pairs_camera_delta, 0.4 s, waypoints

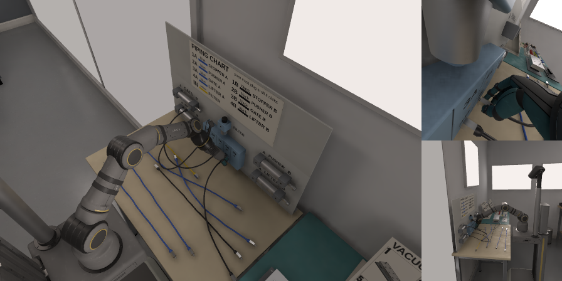R 52 82 1234, 26 40 88, 65 60 -47, 8, tips 13 29 104, 20 49 106, 3 49 105. Base. Camera 1058, 1 -66 -75

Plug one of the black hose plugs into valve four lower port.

position x=+0 y=-3 z=-1 rotation rx=-2.8 ry=-2.5 rz=+2.1 grip=-8 thumb thumb_x=+3 thumb_y=+24 thumb_z=-11 index index_x=-3 index_y=-17 index_z=-7 middle middle_x=+1 middle_y=-8 middle_z=-4 | base forward=+0 left=+0 turn_left=+0.0
